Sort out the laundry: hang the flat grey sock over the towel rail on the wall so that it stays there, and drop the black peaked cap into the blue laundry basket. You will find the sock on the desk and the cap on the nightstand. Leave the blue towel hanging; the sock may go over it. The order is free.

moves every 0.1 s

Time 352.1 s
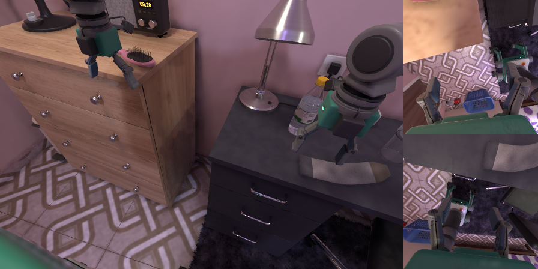C546 R563578317498600502592503460076e593473253 L441569367502600498591497459116e446460296 E524545

R536521527
R532529525501498500500e499533531
R529536523501498499500e497536532
R528541522501498499500e494539532
R527542521501498500500
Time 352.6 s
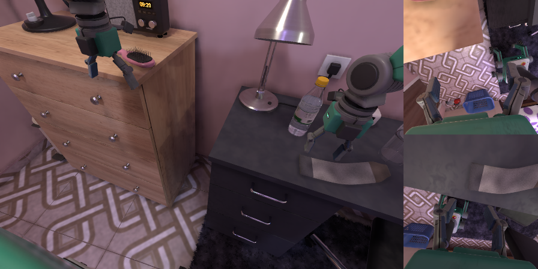C546 R580595331498600502593503464058e602489264 L441569367502600498591497459116e446460296 E524545

R527542521501497500500
R525539520
R516525513
R506510504
hold
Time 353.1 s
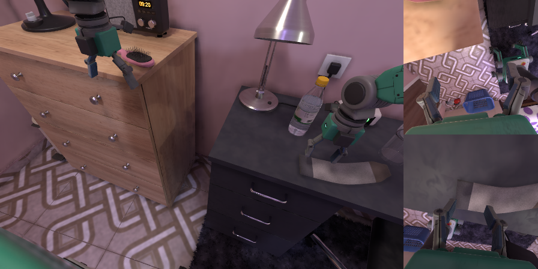C546 R588608338497600503594503466058e605504271 L441569367502600498591497459116e446460296 E524545

hold
hold
hold
R501502498
hold
